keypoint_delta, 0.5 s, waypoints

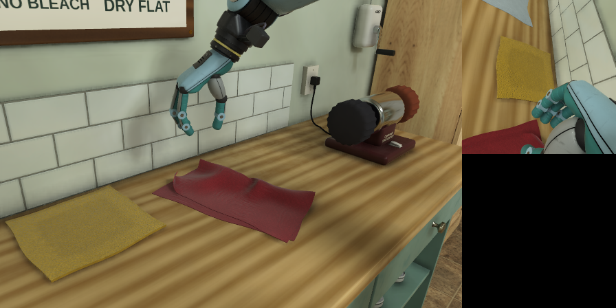R -47 217 649, 9 99 9, -96 10 -26, 38, tips 15 21 124, 21 73 126, 4 73 126, -13 74 122, -28 76 109. Camera 1285, 1 39 92, 100 -3 0

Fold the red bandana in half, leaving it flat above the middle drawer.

R489523522487502494502498498t500504500i500497500m500498500r500498500l500498500
